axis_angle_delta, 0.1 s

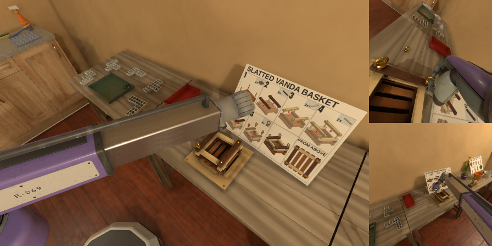R 723 -288 881, 0 0 -100, 45 89 0, 0, tips 17 41 103, 20 51 101, 7 33 73, -8 29 67, -18 31 59. Base. Camera 262 -527 1485, 51 45 -73, 54 -83 -14

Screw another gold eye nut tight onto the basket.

position: -0.1 -0.1 0.0; rotation: 0.00 0.00 -1.00 16.0; gripper: 0.0; thumb: 0.1 0.6 -0.3; index: 0.1 -0.5 -0.3; middle: 0.0 0.1 0.3; ring: 0.0 0.0 0.1; little: 0.1 0.0 0.3
